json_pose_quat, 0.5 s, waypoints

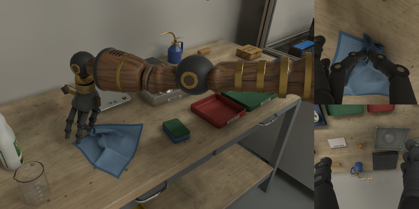R 669 21 1326, 0 0 -100, 0 100 0, 126, tips 0 -75 145, 23 74 147, 0 74 147, -23 74 147. L 691 580 951, 6 4 -100, 40 -92 -1, 0, tips 0 11 145, 23 -77 145, 0 -6 147, -23 -78 145. Camera -30 840 1522, 66 -51 -55, -61 -79 1
{"right": {"position": [0.669, 0.021, 1.326], "rotation": [0.000, 0.000, -1.000, 0.000], "gripper": 0.126, "thumb": [0.000, -0.075, 0.145], "index": [0.023, 0.074, 0.147], "middle": [0.000, 0.074, 0.147], "ring": [-0.023, 0.074, 0.147]}, "left": {"position": [0.691, 0.580, 0.951], "rotation": [0.013, -0.979, -0.202, -0.035], "gripper": 0.000, "thumb": [0.000, 0.011, 0.145], "index": [0.023, -0.077, 0.145], "middle": [0.000, -0.006, 0.147], "ring": [-0.023, -0.078, 0.145]}}

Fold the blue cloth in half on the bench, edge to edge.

{"right": {"rotation": [0.000, -0.001, -1.000, 0.000]}, "left": {"position": [0.688, 0.600, 0.927], "rotation": [0.018, -0.968, -0.242, -0.057], "thumb": [0.000, -0.001, 0.140], "index": [0.023, -0.078, 0.145], "middle": [0.000, 0.013, 0.138]}}
